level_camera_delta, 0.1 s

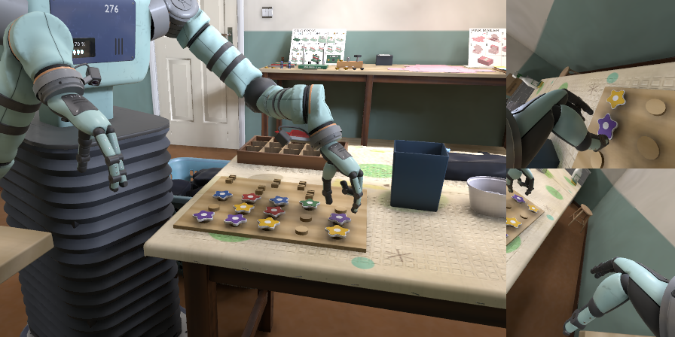R -219 193 544, 0 100 0, 77 0 -64, 81, tips 13 -10 103, 18 89 104, 3 89 105. L 168 314 711, 1 100 0, -72 0 70, 28, tips 13 -12 104, 13 -67 106, 5 -37 62. Base. Camera 364, 0 32 95, 100 0 0

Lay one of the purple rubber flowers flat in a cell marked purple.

R500500500 L500501500500500500501t500501500i500499500m500500500 B500500500
